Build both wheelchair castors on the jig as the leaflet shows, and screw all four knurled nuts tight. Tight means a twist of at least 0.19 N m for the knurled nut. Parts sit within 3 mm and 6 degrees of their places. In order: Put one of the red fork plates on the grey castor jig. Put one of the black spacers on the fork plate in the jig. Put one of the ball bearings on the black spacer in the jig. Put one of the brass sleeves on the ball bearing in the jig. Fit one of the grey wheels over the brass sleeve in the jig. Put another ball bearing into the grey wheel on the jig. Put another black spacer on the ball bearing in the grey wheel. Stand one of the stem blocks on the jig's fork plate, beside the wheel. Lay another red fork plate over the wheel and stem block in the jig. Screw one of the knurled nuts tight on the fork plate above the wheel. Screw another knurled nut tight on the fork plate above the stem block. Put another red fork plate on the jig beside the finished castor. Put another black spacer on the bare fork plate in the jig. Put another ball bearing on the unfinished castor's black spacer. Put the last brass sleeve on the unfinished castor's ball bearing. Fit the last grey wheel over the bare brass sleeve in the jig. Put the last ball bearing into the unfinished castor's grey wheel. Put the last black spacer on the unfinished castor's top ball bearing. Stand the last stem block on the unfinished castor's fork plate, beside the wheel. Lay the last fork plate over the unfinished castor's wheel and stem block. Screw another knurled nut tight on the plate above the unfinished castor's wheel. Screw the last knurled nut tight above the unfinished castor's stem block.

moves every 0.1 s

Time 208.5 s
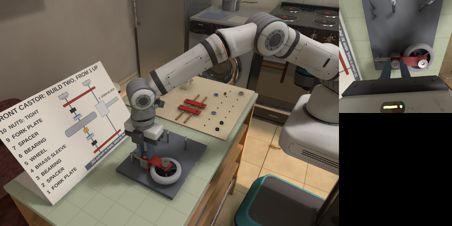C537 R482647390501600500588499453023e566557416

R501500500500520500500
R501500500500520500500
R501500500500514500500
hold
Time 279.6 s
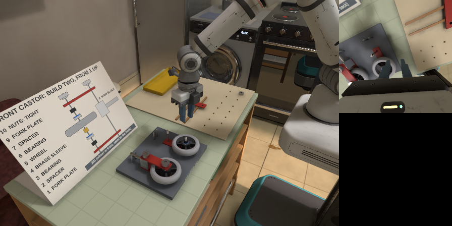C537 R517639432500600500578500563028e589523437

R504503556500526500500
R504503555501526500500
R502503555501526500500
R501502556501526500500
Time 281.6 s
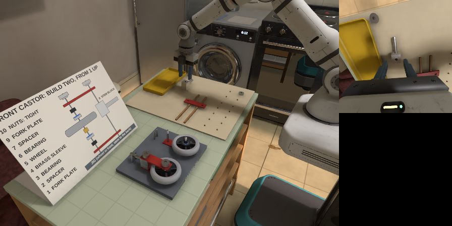C537 R520647523500600500580500440044e586537482

hold
hold
hold
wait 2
R501504500
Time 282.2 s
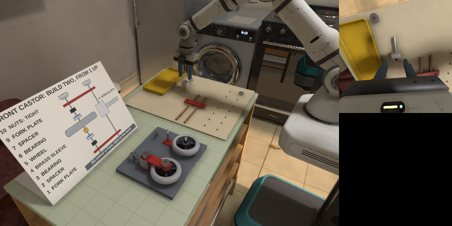C537 R520647523500600500580500440044e586537482

R502511499500499500500
R503518499
R502519499
R501517500
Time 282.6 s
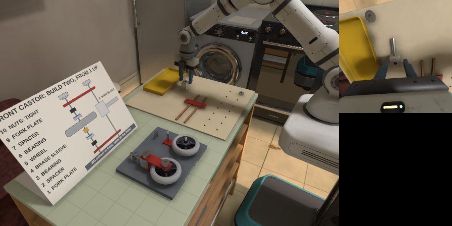C537 R521653522500600500580500441044e585539483

R500514500
R500509500500500500474
hold
hold
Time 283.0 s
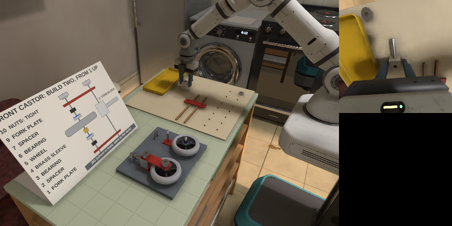C537 R521657522500600500580500441035e583541484

R500500500
hold
hold
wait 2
R500487500500497500500
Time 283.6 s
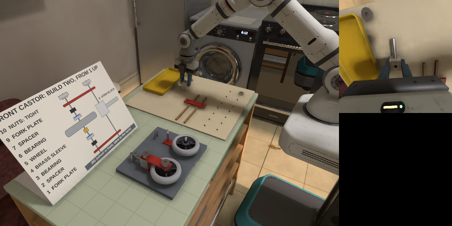C537 R521657522500600500581500441029e583541484

R499473499500494500500
R498458496500486500500
R497453489500478500500
R493457475500472500500
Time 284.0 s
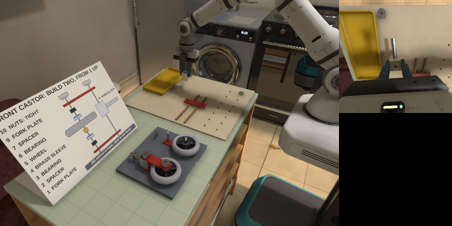C537 R520640520500600500592500461029e588534480

R491467460500470500500
R488482450500472499500
R487492446500474499500
R486499445500476500500
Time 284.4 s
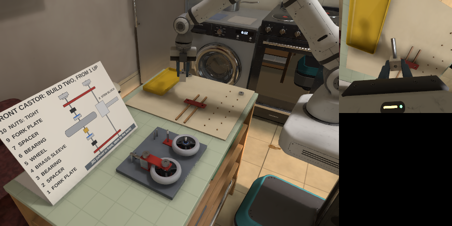C537 R515634499501600501600499499029e589528470

R487499444500477500500
R488499443499477500500
R488499442499477500500
R489499442499477500500
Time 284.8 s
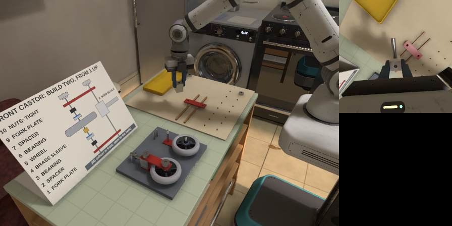C537 R510634476501600500595499532029e587526459

R489498442500477500500
R490497443500477500500
R489496445500477500500
R488497445499477500500
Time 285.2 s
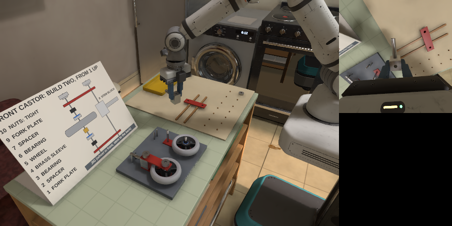C537 R506633453501600501579499561029e586526448

R487498444499477500500
R487500445500477500500
R487501447500478500500
R489506453499483500500
